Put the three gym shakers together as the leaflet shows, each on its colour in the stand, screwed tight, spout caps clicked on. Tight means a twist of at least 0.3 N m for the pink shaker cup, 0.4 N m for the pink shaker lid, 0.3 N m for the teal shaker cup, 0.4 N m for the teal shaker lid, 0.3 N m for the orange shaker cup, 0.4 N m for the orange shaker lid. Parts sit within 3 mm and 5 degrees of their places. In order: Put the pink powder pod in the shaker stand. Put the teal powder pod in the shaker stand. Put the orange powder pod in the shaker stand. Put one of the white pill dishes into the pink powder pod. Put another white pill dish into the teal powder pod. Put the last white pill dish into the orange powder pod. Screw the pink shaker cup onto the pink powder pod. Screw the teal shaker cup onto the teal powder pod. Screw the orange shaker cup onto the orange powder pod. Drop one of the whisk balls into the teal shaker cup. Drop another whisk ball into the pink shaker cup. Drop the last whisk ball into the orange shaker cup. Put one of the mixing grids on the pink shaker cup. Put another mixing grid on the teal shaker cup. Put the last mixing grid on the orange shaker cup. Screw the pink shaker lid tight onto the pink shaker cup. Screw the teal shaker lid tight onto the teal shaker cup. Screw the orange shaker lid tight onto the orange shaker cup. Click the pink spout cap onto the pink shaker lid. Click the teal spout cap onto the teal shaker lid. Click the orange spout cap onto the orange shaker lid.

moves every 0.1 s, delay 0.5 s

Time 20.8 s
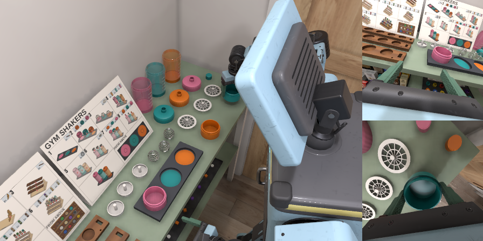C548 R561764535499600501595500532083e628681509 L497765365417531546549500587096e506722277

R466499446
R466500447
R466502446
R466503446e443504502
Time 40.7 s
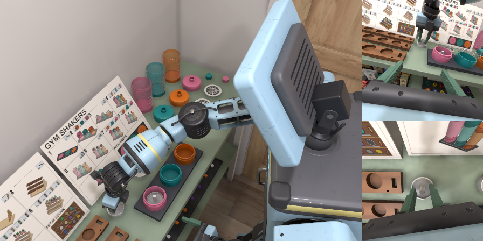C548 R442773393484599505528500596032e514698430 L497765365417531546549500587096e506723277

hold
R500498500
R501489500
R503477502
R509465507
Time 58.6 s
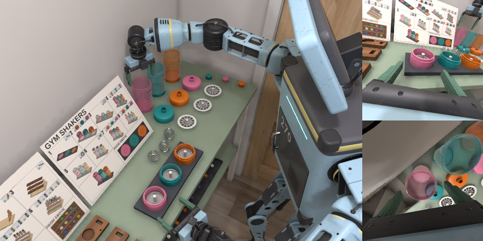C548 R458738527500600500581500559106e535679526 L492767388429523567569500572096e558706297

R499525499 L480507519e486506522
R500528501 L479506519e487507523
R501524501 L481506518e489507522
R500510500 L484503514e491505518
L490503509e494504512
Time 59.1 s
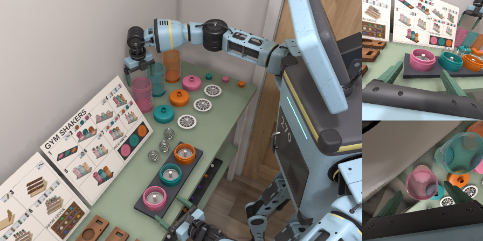C548 R458739526500600500581500559106e534680525 L488768390430523567569500572096e555707301

Le498503505
R500500500 L499500501
hold
hold
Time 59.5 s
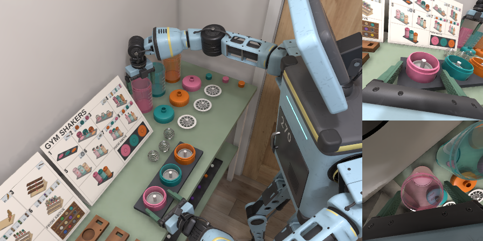C548 R457750527501600500581500559106e534684524 L480771398430523568570500572096e550710310

hold
R500499500500500500474 L500500499501500500476
hold
L500500500
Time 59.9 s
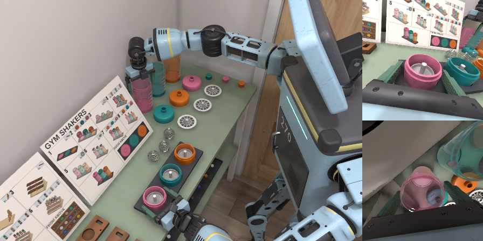C548 R457750526500600500581500559106e534685524 L477771401430523568570500572096e549711313

hold
R500499500
R501490499
R502477498500499500500
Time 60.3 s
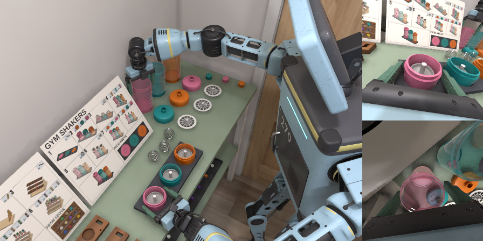C548 R458750526500600500581500559102e534685524 L477772401430522568570500572093e549711313

R508463492500497500500e510478514
R516455484500494500500
R526455475500489500500
R532461467500485500500
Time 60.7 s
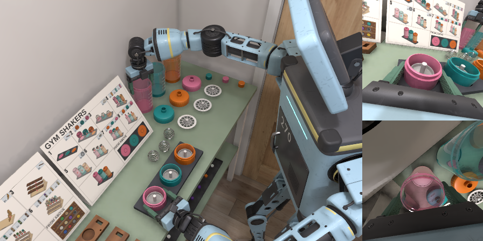C548 R458750526501600500581500559091e534685524 L477772401430522568570499572082e549711313

R537471460500483499500
R539479455499481499500
R538485451499479499500
R535491449500478499500
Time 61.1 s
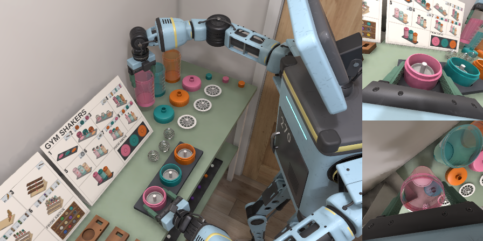C548 R462734521500600500577500564091e538677530 L477772401430522568570499572082e549711313

R531496445500477499500e496493495
R526500442499477499500
R521503439499476499500
R517506437500476499500
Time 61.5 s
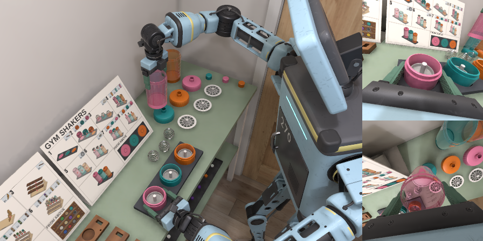C548 R478722504500600500557500582091e547672538 L477772401430522568570499572082e549711313

R511507437500476500500
R506508437499476500500e471498462
R500509438499477500500
R496509438500477500500
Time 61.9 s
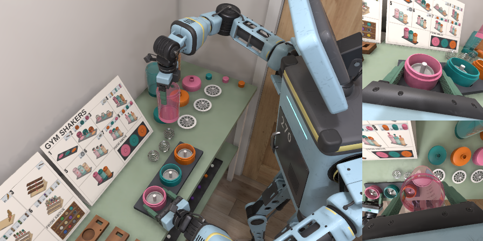C548 R491720481500600500527500596091e546669537 L477771401430522568570499572082e549711313

R490509439500477500500
R485507440499478500500
R481508440499479501500
R477509441499480501500
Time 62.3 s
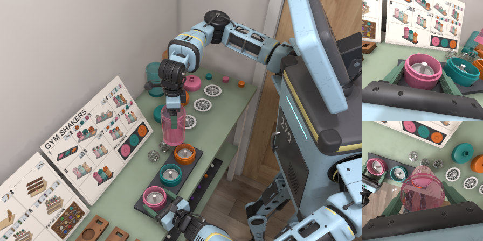C548 R495724453501600500491500600091e534669523 L477772401430522568570499572082e549711313

R475510445500481501500
R475510451500483501500
R479510463500487501500
R485508476499491501500
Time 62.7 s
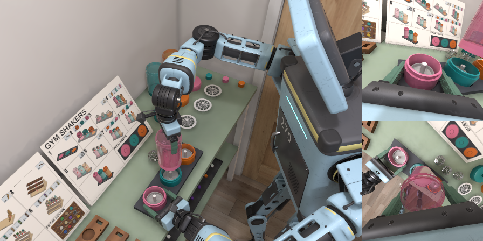C548 R490727427501600500458500591091e523671501 L477772401430522568570499572082e549711313

R491505488499495501500
hold
hold
hold
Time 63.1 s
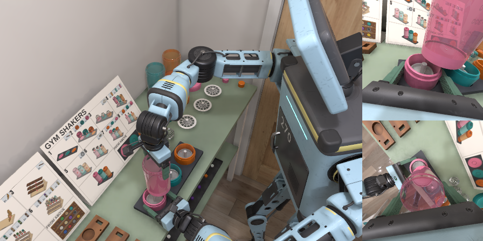C548 R481732404501600501435500576091e519675474 L477772401430522568570499572082e549711313

hold
hold
R500501502500493500500
R500502503500486500500
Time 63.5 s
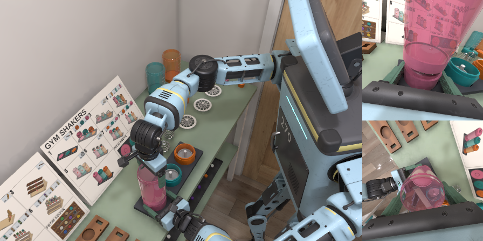C548 R478734400500600500430500572091e520677464 L477772401430522568570499572082e549711313

R500506503500489500500
R501509501
R501510500
R500508499
hold
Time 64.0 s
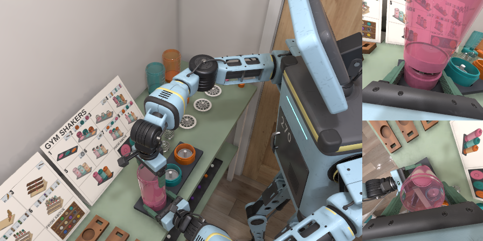C548 R478734400500600500428500569091e520677465 L477772401430522568570499572082e549711313

hold
hold
R500502500500515500500 L500500499500499500500
R500502500500531500500 L500500499500497500500
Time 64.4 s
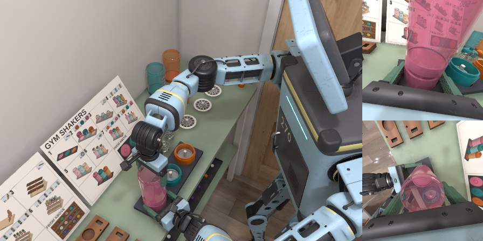C548 R478737401500600500421500562091e520678466 L477772401430522568570499572082e549711313

R501502500500543500500e500496501 L500500499500496500500
R501502500500550500500 L500500500500495500500
R501502500500553500500 L499500500500495500500
R501502500500555500500 L499500499500495500500
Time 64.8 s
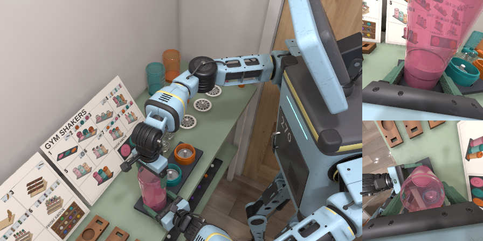C548 R478738400500600500421500562091e520679465 L477772401430522568570500572082e549711313

R501502499500555500500 L499500499500495500500
R500502499500554500500 L499500499500494499500
R500502499500555500500 L499500500500494499500
R501502499500555500500 L498500500500495499500
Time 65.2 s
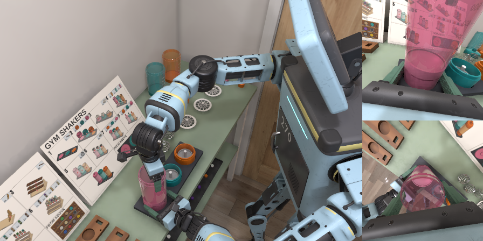C548 R478738400500600500468500595091e520678465 L477772401427522564566500575082e549712314

R501502499500555501500 L498500500499495500500
R500502498500555500500 L499499500499495499500
R500502499500555500500 L499500500499495499500
R500502499500554500500 L499500501499495499500
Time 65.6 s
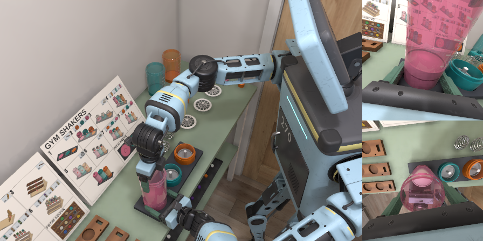C548 R478738400501600500546500589091e520677465 L477772401422522559560500580082e549713314

R500502499500554500500 L499500501499495500500
R499502499500555500500 L499500501500496500500
R499502499500555500500 L499500501499496500500
R499502499500555500500e501495497 L499500501499495500500
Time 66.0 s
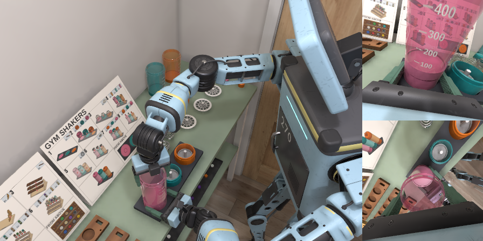C548 R478739400500600500596500528091e520677464 L477772400418522553554500584082e548713316

R499502499500554500500 L500500501499495500500
R499502499501555500500 L500499501499495500500
R499502499501554500500 L500500501499496500500
R499502500500555500500 L501500501499496500500e496500506
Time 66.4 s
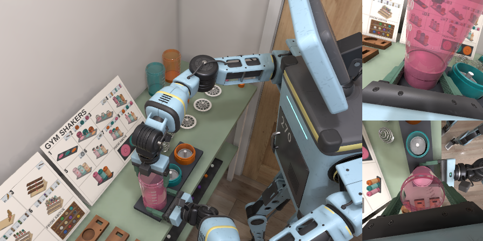C548 R478739399500600499587500451091e520677464 L477772400414522547548499588082e548714317

R499502501500554500500 L501500501499495500500
R499502501500555500500 L501500501499495500500
R499502501500555500500 L501499501499496500500
R499502501501555500500 L501500501499496501500
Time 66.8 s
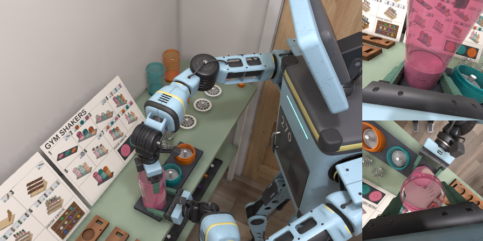C548 R478739400500600500525500403091e520675463 L477772400411522540541499591082e548715319

R499502501501555500500 L501499500500495501500
R500502501500553500500 L501499500500495501500
R500502502500547500500 L501499500499496501500
R499502502500539500500 L500499500500497501500
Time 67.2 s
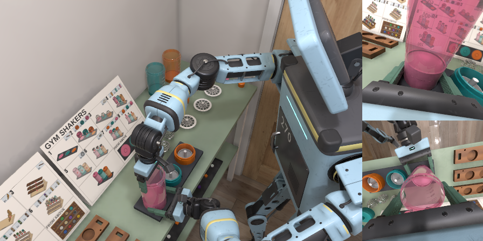C548 R477739400500600500448500414091e520674463 L477772400409523534534499594082e547716321

R499502501500528500500 L500499500500497501500
R499502500500519500500
R499502500500511500500
R499502500500507500500
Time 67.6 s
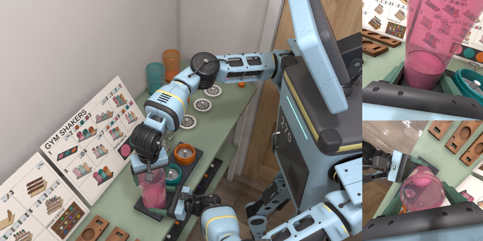C548 R478739400500600500403500477091e520673463 L477772400407523527528499596082e547717323

hold
hold
R500500500500500500500
hold
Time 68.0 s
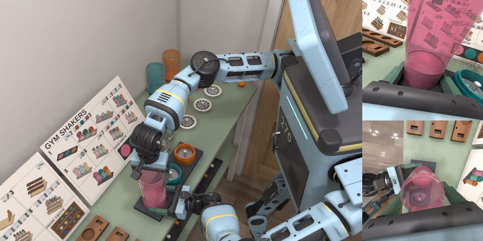C548 R478739400500600500401500517091e520672463 L477772401406523526526500596082e547718324

hold
hold
R500500500500502500515 L500500499500498500514
hold
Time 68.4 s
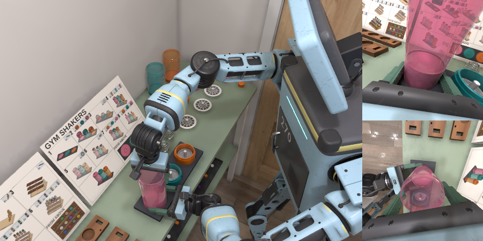C548 R478739400500600500402500518091e520672463 L477772400406522527528499596082e547717323

hold
hold
R500497500500502500500 L503500500
R499487500500505500500 L509498498
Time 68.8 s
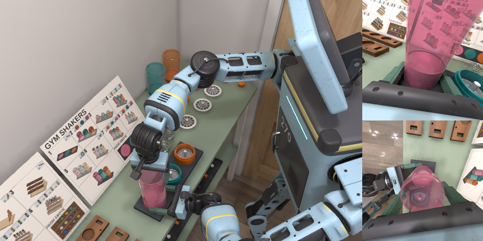C548 R478739400500600500401500517091e520672463 L477771400406522525526500597083e547718324

R499473502500503500500 L515497496
R500461506500497500500 L520496494
R500457515500489500500 L524495494
R499462530500479500500 L527494494
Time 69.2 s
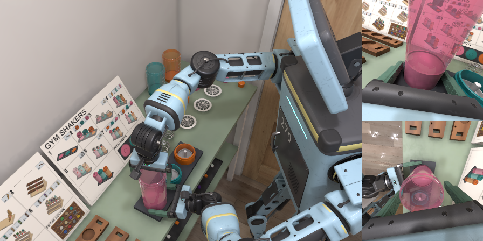C548 R478739400500600500402500518106e520672463 L477771400406522524524500597096e547718324

R499472545500470500500 L528494496500501500500
R499485557500463500500 L526495502500506500500e503496489
R499495563500458500500 L523496509500511500500
R498502565500456499500 L520497513500514500500
